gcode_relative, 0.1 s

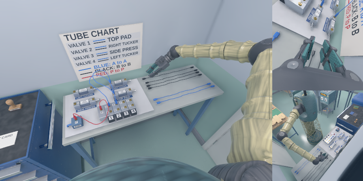R 825 -367 131, 7 72 -69, 97 12 22, 28. Base. Head -18 47. Camera 126 -26 765, 65 -21 -73, -31 -95 0

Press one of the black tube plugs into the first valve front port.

G91 G1 X-8.6 Y-4.1 Z-11.5 A4.3 B2.7 C-0.5 S27.8
